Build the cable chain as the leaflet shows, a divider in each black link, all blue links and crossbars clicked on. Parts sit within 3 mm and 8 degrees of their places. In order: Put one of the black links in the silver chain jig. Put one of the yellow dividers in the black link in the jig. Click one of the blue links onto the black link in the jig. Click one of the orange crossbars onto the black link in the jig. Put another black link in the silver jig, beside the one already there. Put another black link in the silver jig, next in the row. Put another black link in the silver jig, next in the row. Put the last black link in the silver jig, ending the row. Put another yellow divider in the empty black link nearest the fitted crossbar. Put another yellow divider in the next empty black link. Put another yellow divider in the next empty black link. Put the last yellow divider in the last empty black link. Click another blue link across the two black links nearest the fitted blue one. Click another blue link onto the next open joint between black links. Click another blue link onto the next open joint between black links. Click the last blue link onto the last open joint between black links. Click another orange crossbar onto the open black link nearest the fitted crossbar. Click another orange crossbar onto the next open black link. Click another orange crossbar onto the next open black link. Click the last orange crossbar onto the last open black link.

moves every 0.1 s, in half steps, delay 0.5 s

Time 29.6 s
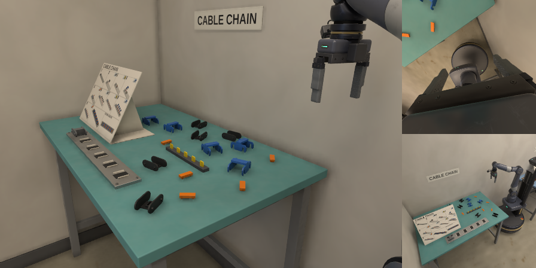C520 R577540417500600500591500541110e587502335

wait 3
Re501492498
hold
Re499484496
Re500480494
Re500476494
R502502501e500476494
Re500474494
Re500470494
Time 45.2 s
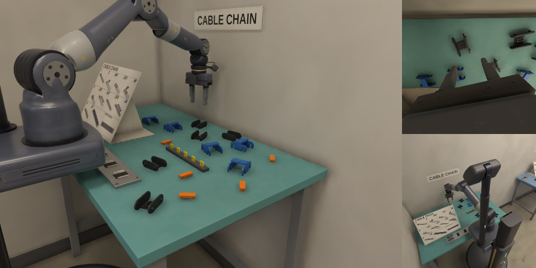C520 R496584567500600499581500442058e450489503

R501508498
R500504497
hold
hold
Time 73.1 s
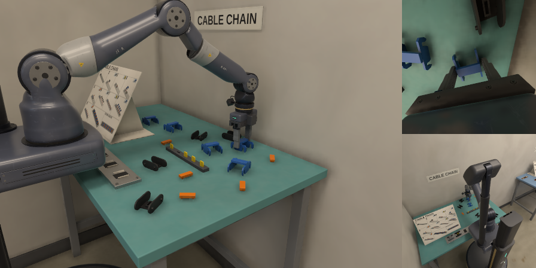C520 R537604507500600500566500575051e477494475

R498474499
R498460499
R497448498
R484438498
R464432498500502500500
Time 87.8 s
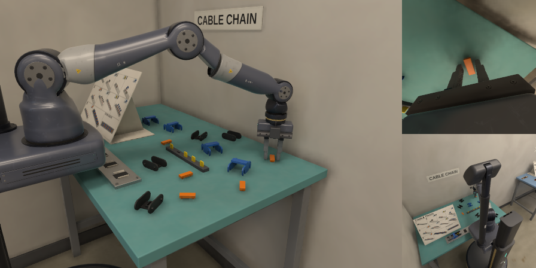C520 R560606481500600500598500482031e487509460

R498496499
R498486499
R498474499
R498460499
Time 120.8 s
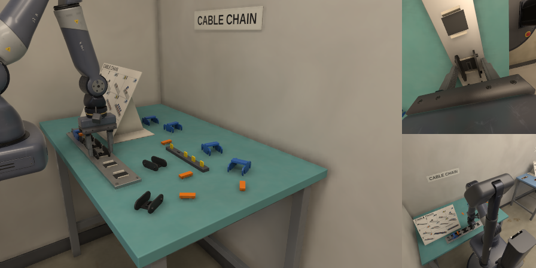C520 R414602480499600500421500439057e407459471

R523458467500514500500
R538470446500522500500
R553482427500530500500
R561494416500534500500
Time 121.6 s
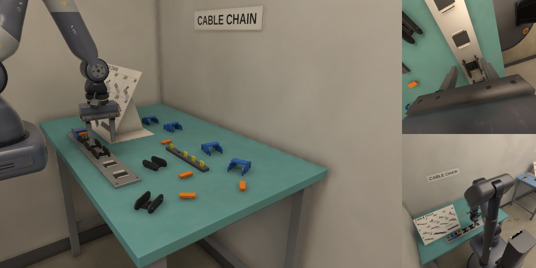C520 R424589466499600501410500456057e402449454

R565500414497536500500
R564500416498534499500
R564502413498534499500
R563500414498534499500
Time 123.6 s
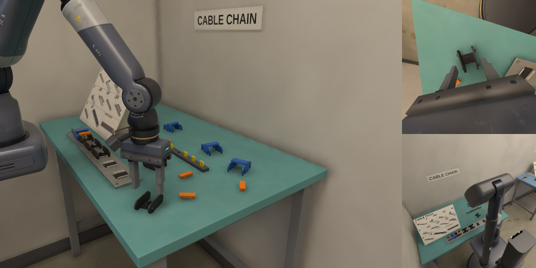C520 R468596409500600500407500536057e426463416

R499500502
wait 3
R499514502
R500528500
R500536500
R500538500
R500528500
R500512500
hold
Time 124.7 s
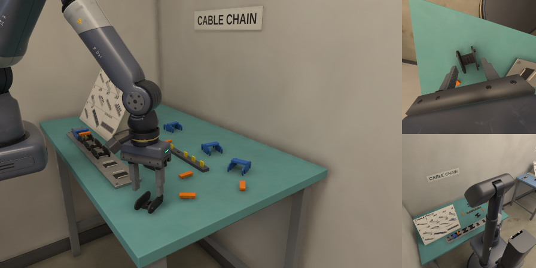C520 R468599409500600500407500536057e429466416

hold
R497498500500500500460
R497498500500500500460
R500500500500500500460
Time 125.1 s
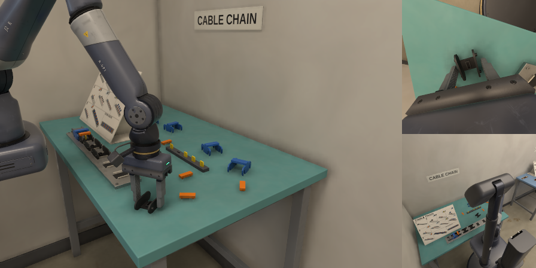C520 R468605409500600500407500536057e432470415

R500500500500500500460
R500500500500500500490
R500500500500500500490
R500498500500500500490
R500488500
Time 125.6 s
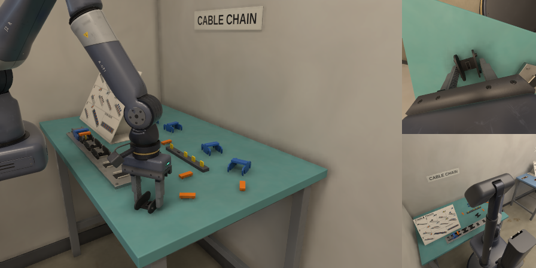C520 R468605409500600500407500536043e432470415

R497476500
R497460500
R496448502
R492444511500494500500
R482448524499484502500
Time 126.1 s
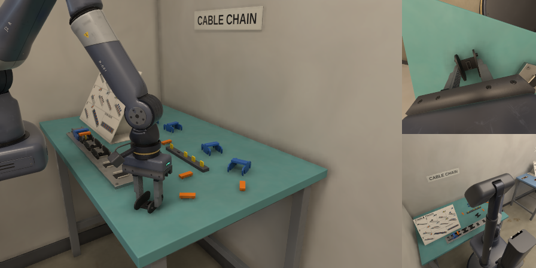C520 R469604409499600500407500536041e432469415

R470458540499476502500
R460474553499470502500
R454486560499468504500
R453494562499468504500
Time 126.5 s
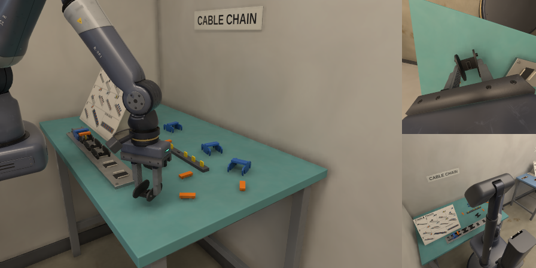C520 R468594410500600500406500535041e425462417

R453498562500466503500
R453500562500466503500
R453500562499466504500
R450498562499466504500
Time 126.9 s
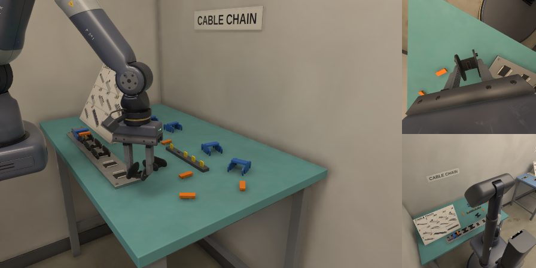C520 R458587422498600498401498511041e418455425

R452498564502468504500
R453500562502468504500
R453502562501466506500
R454500560501468506500
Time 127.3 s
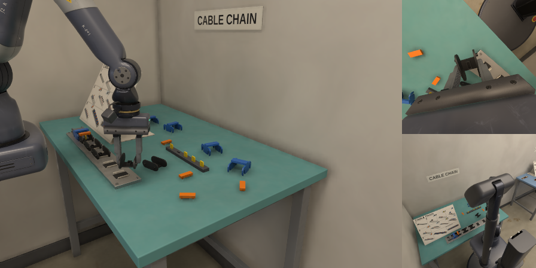C520 R448587436496600496401495484041e414452433

R455504559502470504500
R456510557502470504500
R465520543502474504500
R476528532500482503500
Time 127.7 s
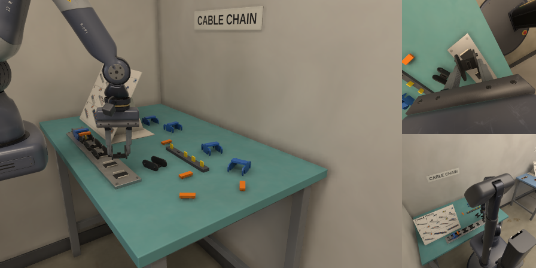C520 R438587448494600495408493462041e410451442

R488534516502490501500
R496536505
R501530498
R501522498
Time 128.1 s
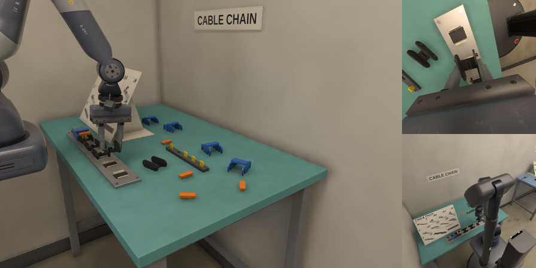C520 R429591461492600494419490442041e408451451

R498514499
R500506500
hold
R500500497
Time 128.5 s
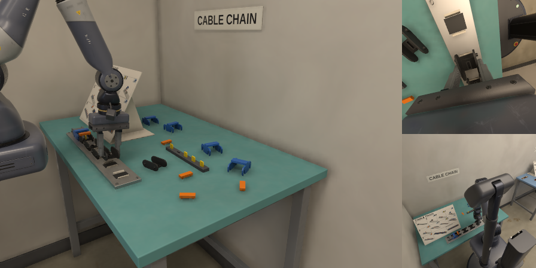C520 R428597462492600494421490439041e414456455

hold
R498500499
hold
hold
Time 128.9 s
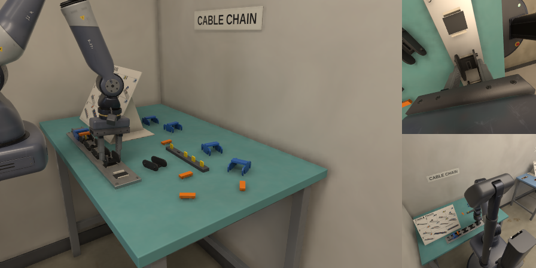C520 R428599463492600494421491439041e416458456

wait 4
R502502501
R503506502
R502508501
R500508500
R497506498
R494502495
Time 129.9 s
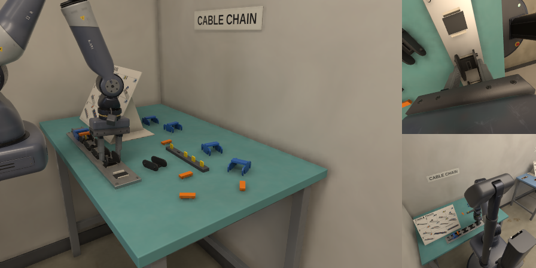C520 R428599462492600494421491439041e416458456

R495502494506500492500
R498504496511500486500
R498504499508500489500
R500504500
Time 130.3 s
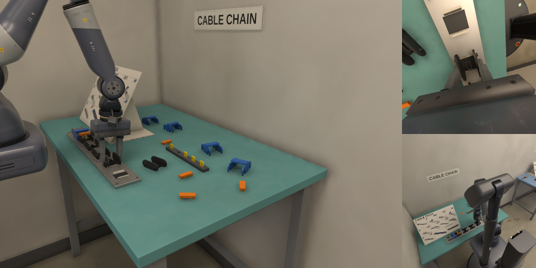C520 R428601463492600494421490439041e417460457

hold
hold
R500500500
R500498500500500500516
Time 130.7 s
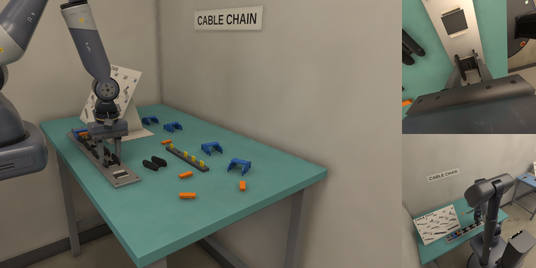C520 R427602462499600500421499439041e417459456

hold
hold
hold
hold
R500490500
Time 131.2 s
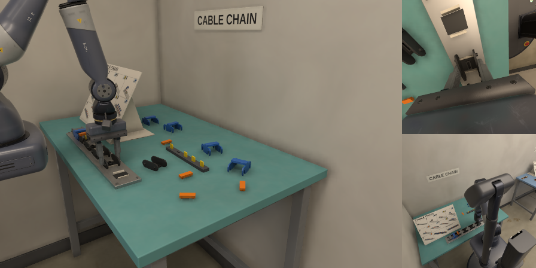C520 R427602462500600500421500439041e417459456

R500480500
R498470499
R501462498
R514460498500496500500
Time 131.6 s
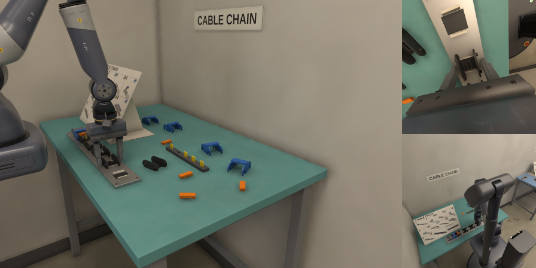C520 R427602462500600500421500439057e417459456

R528462499500492500500
R553472503500488500500
R575482504500484500500
R588490504500482500500
